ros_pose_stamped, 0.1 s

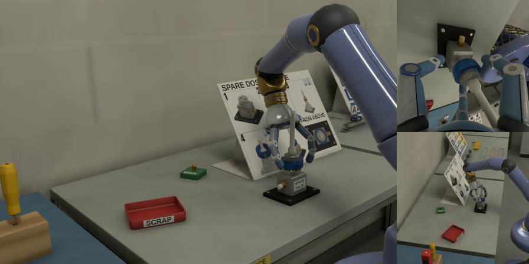R 389 -262 88, -33 28 -90, -70 56 44, 78, tips 0 -47 147, 41 24 146, -41 24 147. Camera 57 733 443, 50 -83 -25, -86 -51 -4
pose: {position: {x: 0.3895, y: -0.2623, z: 0.0882}, orientation: {x: 0.421, y: -0.879, z: -0.204, w: 0.092}}
gripper: {position: 0.0784}
thumb: {thumb_x: 0.0000, thumb_y: -0.0466, thumb_z: 0.1468}
index: {index_x: 0.0410, index_y: 0.0237, index_z: 0.1465}
middle: {middle_x: -0.0413, middle_y: 0.0238, middle_z: 0.1469}

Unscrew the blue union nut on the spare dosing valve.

pose: {position: {x: 0.3891, y: -0.2654, z: 0.0889}, orientation: {x: 0.358, y: -0.907, z: -0.205, w: 0.077}}
gripper: {position: 0.0569}
thumb: {thumb_x: 0.0000, thumb_y: -0.0346, thumb_z: 0.1468}
index: {index_x: 0.0310, index_y: 0.0177, index_z: 0.1465}
middle: {middle_x: -0.0313, middle_y: 0.0178, middle_z: 0.1469}
